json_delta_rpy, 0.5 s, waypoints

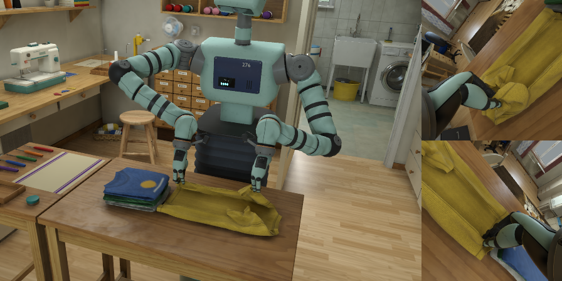R 410 -108 50, -22 0 -98, 98 -3 -22, 0, tips 12 34 106, 20 42 105, 3 42 106. L 426 155 83, -22 0 -97, -97 1 22, 0, tips 12 -31 106, 16 -44 106, 3 -41 106. Base. Camera 1459 247 689, -89 -22 -40, -26 96 5

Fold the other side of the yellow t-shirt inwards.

{"right": {"position": {"x": 26.5, "y": -0.7, "z": -8.1}, "rotation": {"roll": 0.4, "pitch": 4.5, "yaw": 0.0}, "thumb": {"thumb_x": 2.2, "thumb_y": 16.5, "thumb_z": -5.9}, "index": {"index_x": -3.5, "index_y": -10.7, "index_z": -3.9}, "middle": {"middle_x": 0.9, "middle_y": -5.3, "middle_z": -2.7}}, "left": {"position": {"x": 34.0, "y": -3.6, "z": -16.8}, "rotation": {"roll": -0.2, "pitch": 4.2, "yaw": -6.6}, "grip": 0.01, "thumb": {"thumb_x": 2.5, "thumb_y": -19.3, "thumb_z": -6.8}, "index": {"index_x": 0.3, "index_y": 12.3, "index_z": -4.6}, "middle": {"middle_x": 0.7, "middle_y": 5.6, "middle_z": -3.6}}, "base": {"forward": 0.1, "left": -0.3, "turn_left": 0.0}}
